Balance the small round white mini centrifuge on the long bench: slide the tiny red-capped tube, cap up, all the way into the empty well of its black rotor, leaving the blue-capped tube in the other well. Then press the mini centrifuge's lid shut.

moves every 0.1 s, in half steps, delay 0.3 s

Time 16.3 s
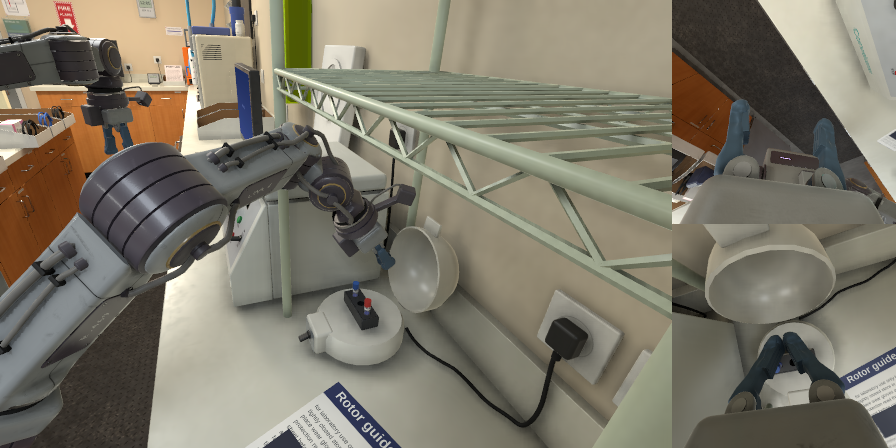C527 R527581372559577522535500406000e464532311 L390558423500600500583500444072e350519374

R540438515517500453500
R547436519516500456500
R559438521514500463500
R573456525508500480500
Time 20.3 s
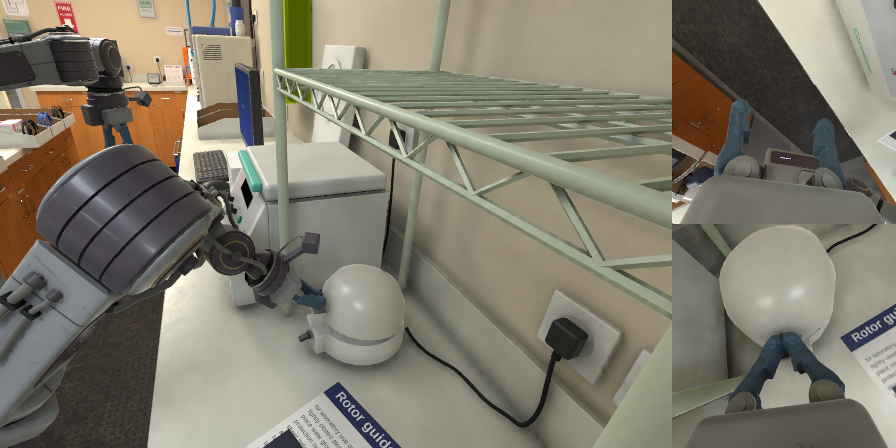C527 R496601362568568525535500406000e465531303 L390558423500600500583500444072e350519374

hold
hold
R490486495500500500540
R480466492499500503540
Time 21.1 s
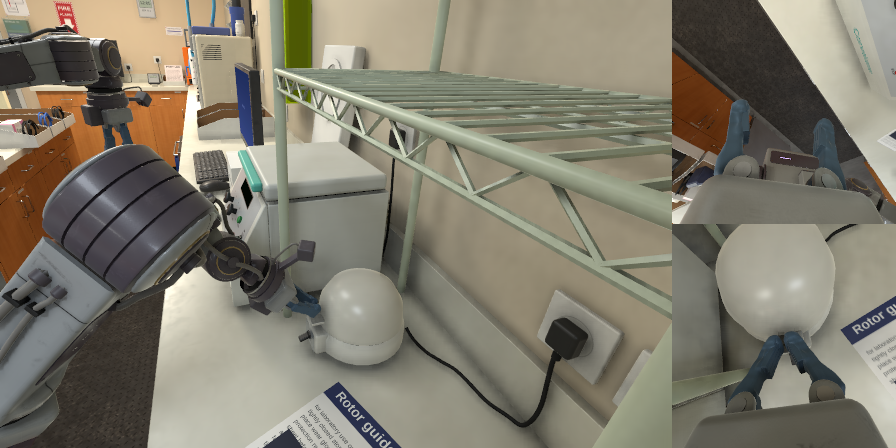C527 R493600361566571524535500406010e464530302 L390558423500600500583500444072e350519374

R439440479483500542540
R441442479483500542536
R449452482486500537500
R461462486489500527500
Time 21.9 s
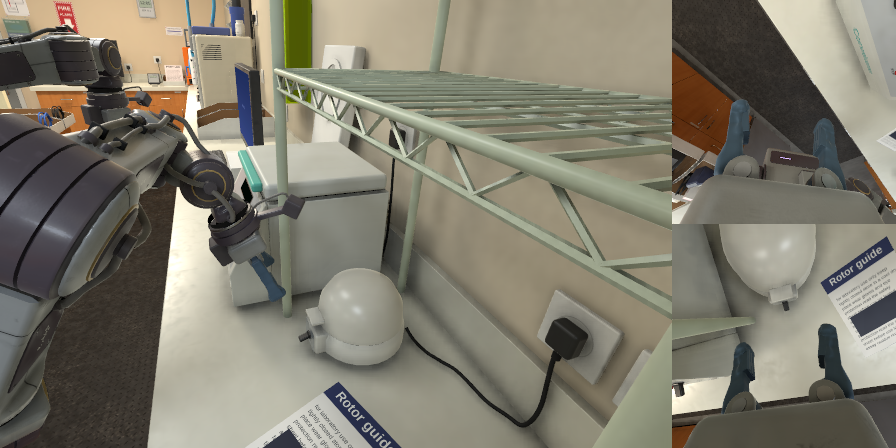C527 R478582355537592514535500406072e457524292 L390558423500600500583500444072e350519374

hold
hold
hold
hold
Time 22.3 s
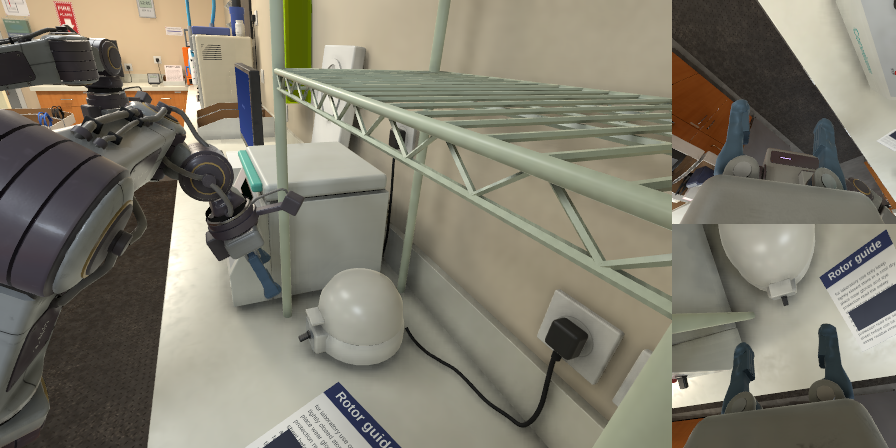C527 R477582355535593513535500406072e457524292 L390558423500600500583500444072e350519374

hold
hold
hold
hold
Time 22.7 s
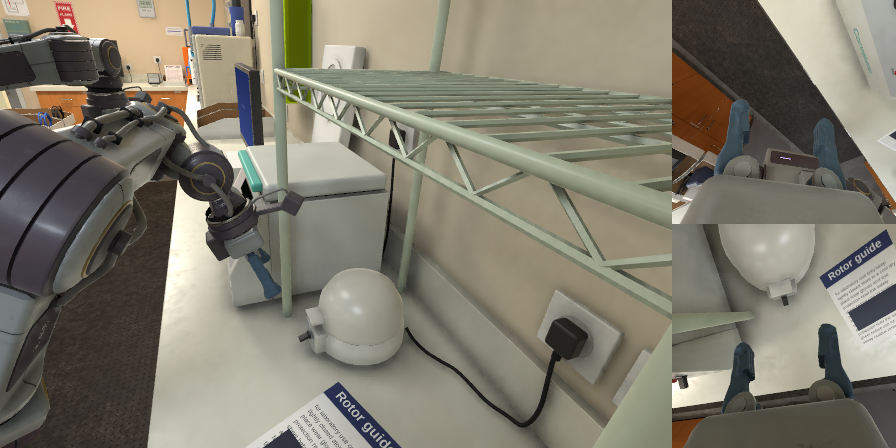C527 R477582355535593513535500406072e457524292 L390558423500600500583500444072e350519374

hold
hold
hold
hold
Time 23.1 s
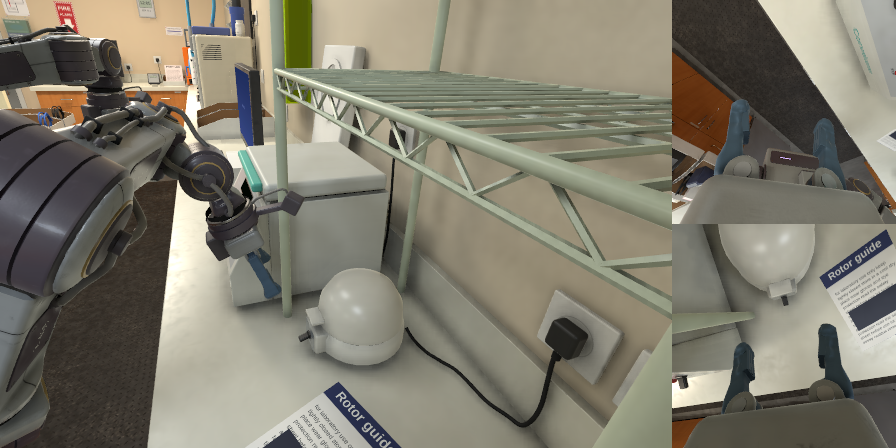C527 R477582355535593513535500406072e457524292 L390558423500600500583500444072e350519374

hold
hold
hold
hold
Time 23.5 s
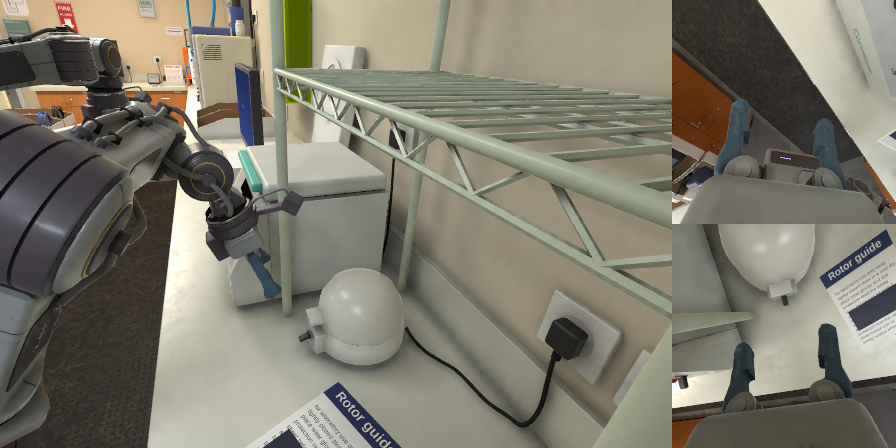C527 R477582355535593513535500406072e457524292 L390558423500600500583500444072e350519374

done
